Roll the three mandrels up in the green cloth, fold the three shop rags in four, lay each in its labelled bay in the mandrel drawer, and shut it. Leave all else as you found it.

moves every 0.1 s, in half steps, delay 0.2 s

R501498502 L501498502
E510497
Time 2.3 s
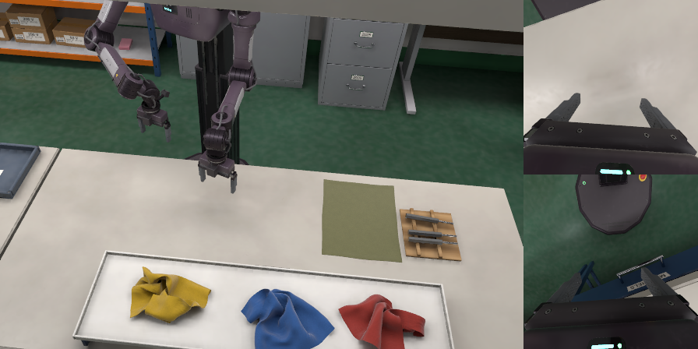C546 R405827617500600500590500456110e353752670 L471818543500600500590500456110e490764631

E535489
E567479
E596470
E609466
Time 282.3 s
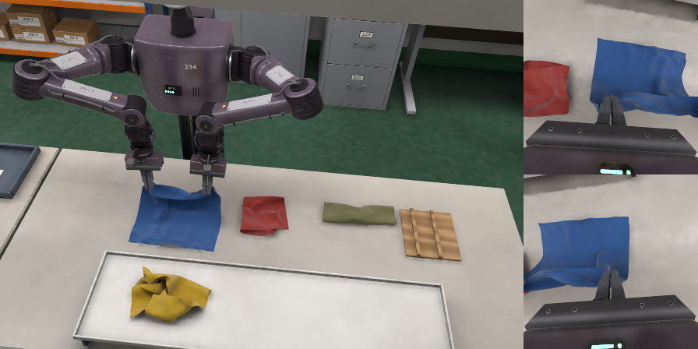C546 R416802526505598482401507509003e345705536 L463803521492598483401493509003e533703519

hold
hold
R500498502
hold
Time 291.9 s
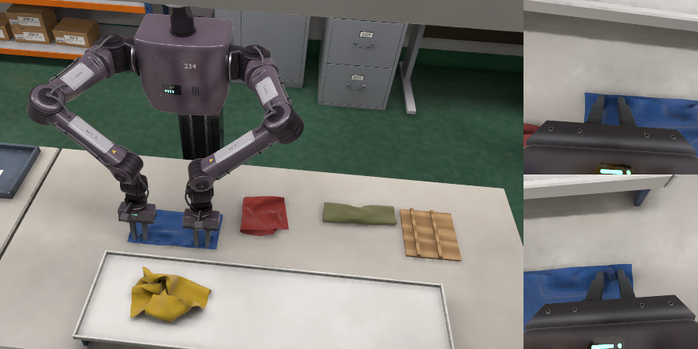C546 R408830494498598480400500509030e352719529 L460830487498598479400500509030e521717512

R494498503 L506500503
R494498503500500500506 L506500501500500500506
R494498503 L506500501
R494498503 L506500501
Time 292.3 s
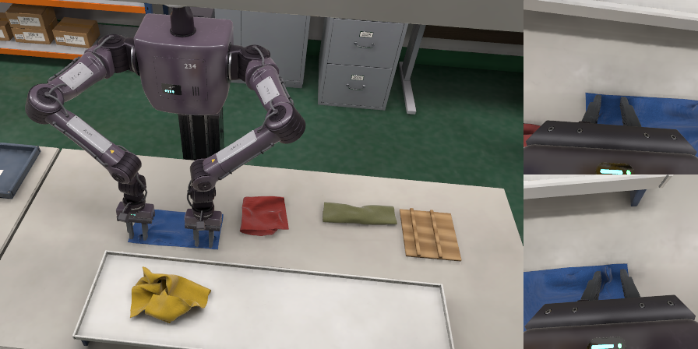C546 R407830494498598480400500509040e351719530 L462830487498598480400500509040e522717512

R494498503 L506500501
R496498502 L506498499
R496486502496500500500 L506486499502500500500
R498470502494500501504 L504472500504500500504
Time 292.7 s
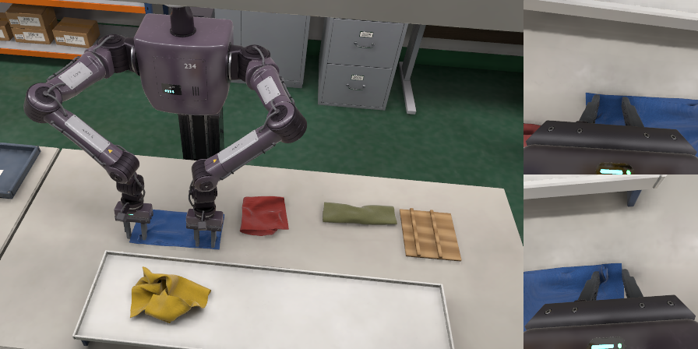C546 R406830494498598480400500509041e350718531 L463830487498598480400500509040e523717513

R500450504494500501500 L500454500506500499500
R501440508492500501506 L500442502508500499506
R499448506492500501500e491468509 L500448502506500499500
R500464504496500500500 L502464502504500500500
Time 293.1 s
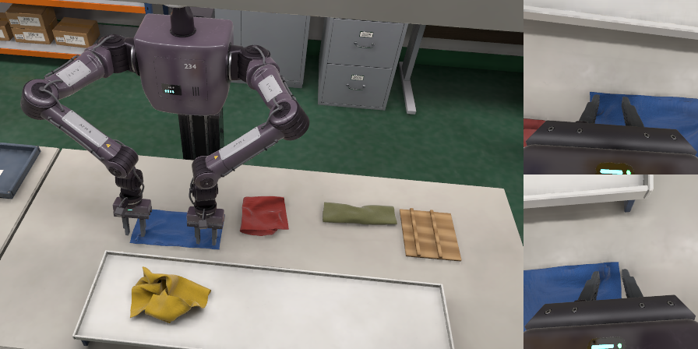C546 R405820495498597475400500509046e347713533 L464821487498599484400500509041e525712514

R500482502 L502480500
R500494502
hold
hold
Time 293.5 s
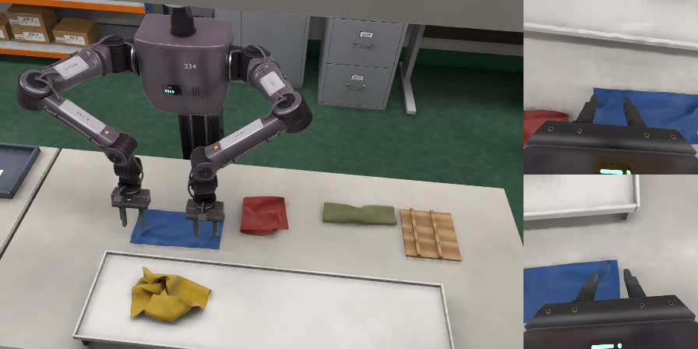C546 R405815495497596473400500509047e346710534 L464816486498599486400500509047e527710514

hold
R500498502498500500500
hold
hold
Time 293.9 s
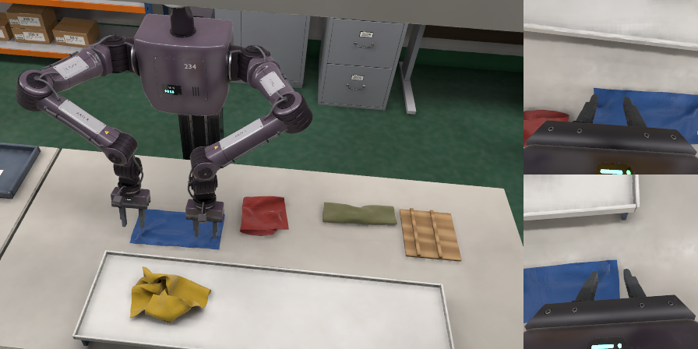C546 R405815495497596473400500509047e346710534 L464816486499599486400500509047e526710514

R508500501506500499500 L496498517496500500500
R516500502514500499505 L489498533490500501503e496496500
R526502503520500498500 L483498550482500502500e492496499
R533502505526500497500 L478496562476500502505e483500494
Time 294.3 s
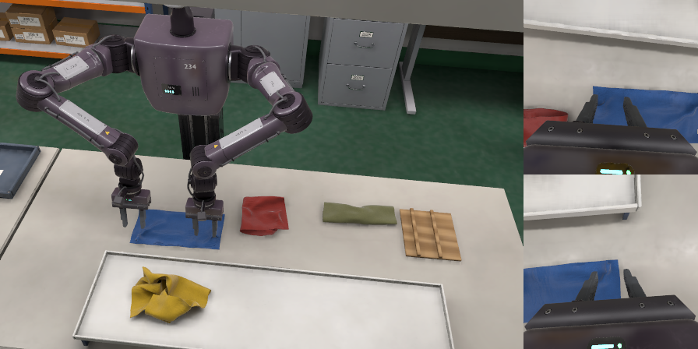C546 R407816495498598479400500509047e348711533 L462816491498598481400500509047e526709514

R536500502528500497500 L476496567476500502500
R536502502526500499500 L476500565476500502500
R542504500524500498500 L469506557480500502500
R546508499520500498500 L461512548484500502500
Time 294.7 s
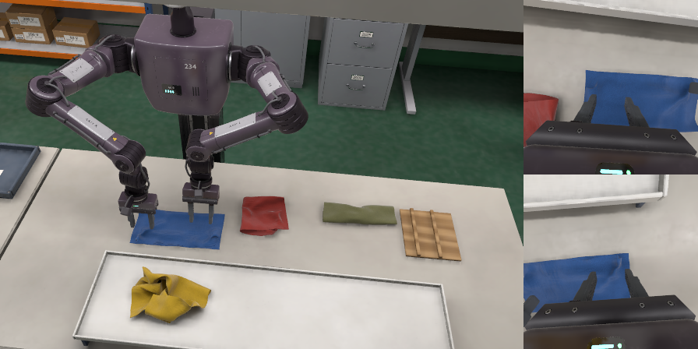C546 R414816495499600497400500509052e357712527 L458815503496594465400500509052e520710512

R554516501514500499500 L453520537488500499500
R562522500510500499500 L448524527492498499500
R564526500508500499500 L446526523494500501500
R560528500506500499500 L450526523494500501500
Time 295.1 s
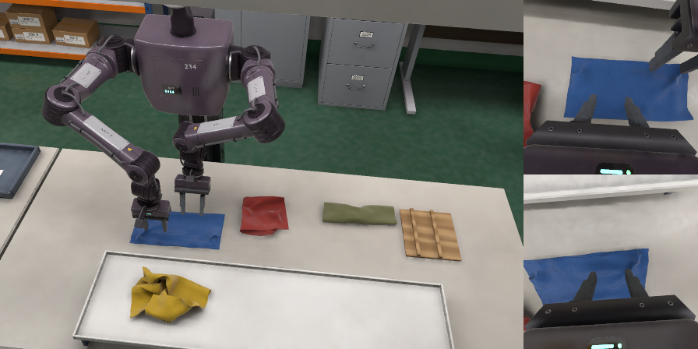C546 R426820495501600510400500509052e370717523 L448820511496590456400500509052e503717509

R546528501504500500500 L464526518496500500500e446524503
R528526501504500500500e540522496 L477524510
R512526503e526514497 L490524505498500500500
R504526502 L498526502
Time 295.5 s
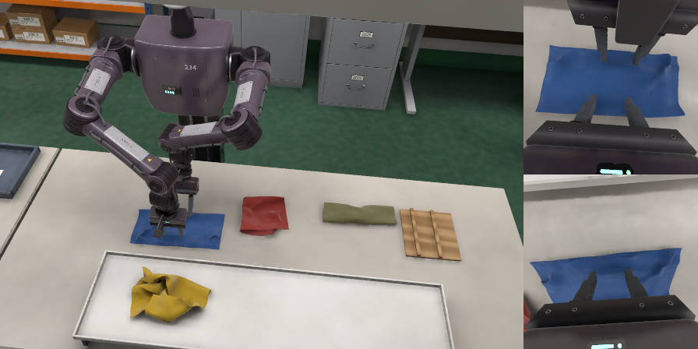C546 R437827494501599514400499509052e381722521 L439826515496588454400500509052e490723510

R500520502 L500522504
R500512502 L500512502
L500508504
R498506502
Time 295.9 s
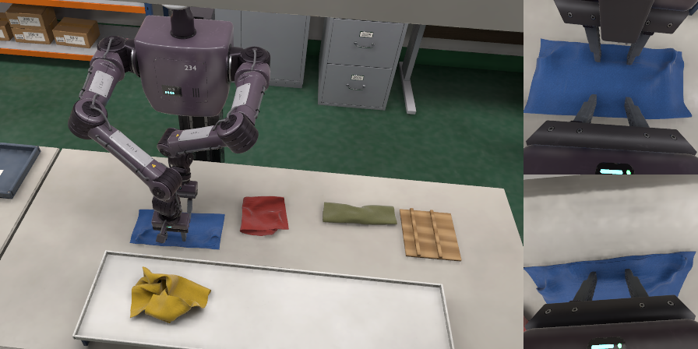C546 R437830494501599514400500509051e383724520 L439829515496588453400500509051e489726510

hold
hold
R498506502500500500495 L500508502502500500495
hold
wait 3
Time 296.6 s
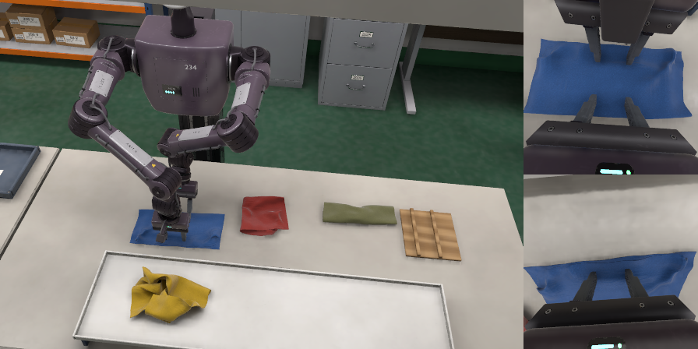C546 R437830494501599514400500509047e383724520 L439829515496588452400500509051e489726510

hold
R500506502500500500494 L502508504502500500494
hold
hold
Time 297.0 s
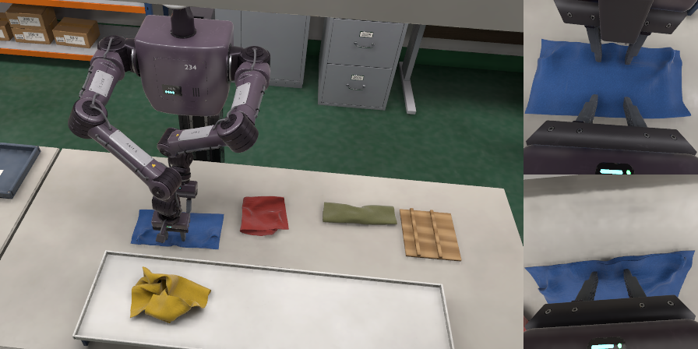C546 R437830494501599514400500509041e383724520 L439829515496588453400500509041e489726510

hold
R498506502500500500494 L502508504502500500494
R500506502
hold
hold
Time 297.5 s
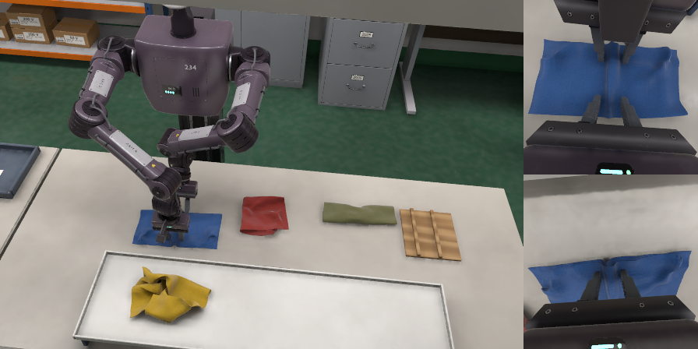C546 R437830494501599514400500509035e383724520 L439829515496588453400500509036e489726510

R500506502500500500495 L502508504502500500494
hold
hold
hold
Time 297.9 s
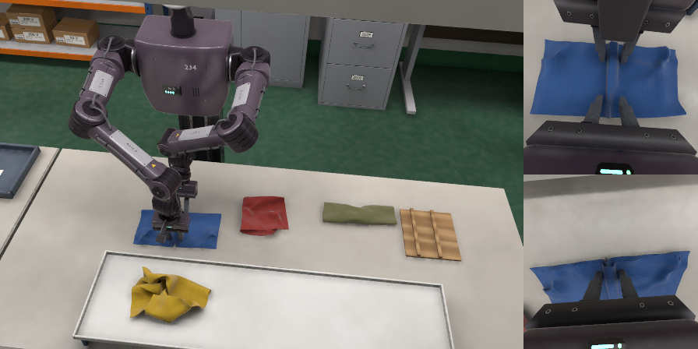C546 R437830494501599513400500509030e383724520 L439829515495588453400500509030e489726510

R498506504500500500494 L502508502502500500494
hold
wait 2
R498506504502500500494 L504508502502500500494
hold
